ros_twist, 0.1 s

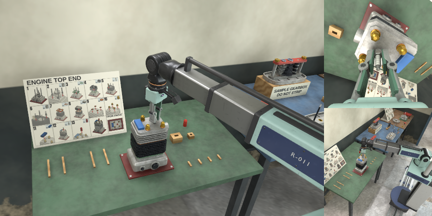R 719 259 233, 0 0 -100, -52 86 0, 15. Base. Camera -109 606 850, 77 -35 -54, -36 -93 8

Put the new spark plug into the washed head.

twist: {linear: {x: 0.000, y: 0.000, z: 0.000}, angular: {x: 0.00, y: 0.00, z: 0.00}}
gripper: {position: 0.030}
cmd_vel: {linear: {x: 0.000, y: 0.000}, angular: {z: 0.00}}
